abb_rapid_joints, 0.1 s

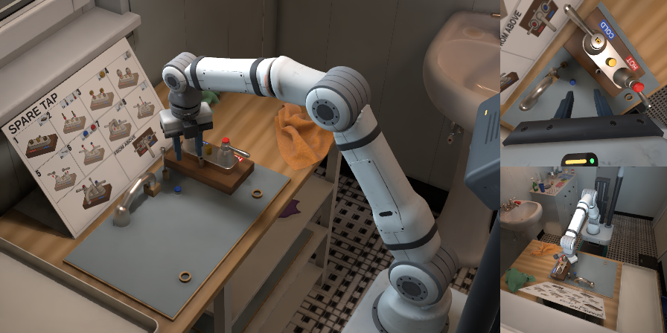R joints 1 30 79 0 71 37, 652 -11 126, -1 0 -100, -62 -79 0, 38. Torso joints 296. Base. Camera -123 968 1215, 39 -63 -67, -84 -54 1
MoveAbsJ [1.1,29.7,79.4,0.0,71.3,37.2], vmax, fine, tool0;
g_MoveTo 37.9;
Set_torso [295.5];
Set_base [0.0,0.0,0.0];

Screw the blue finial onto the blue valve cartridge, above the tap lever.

MoveAbsJ [-0.8,32.3,79.5,-0.1,68.5,29.6], vmax, fine, tool0;
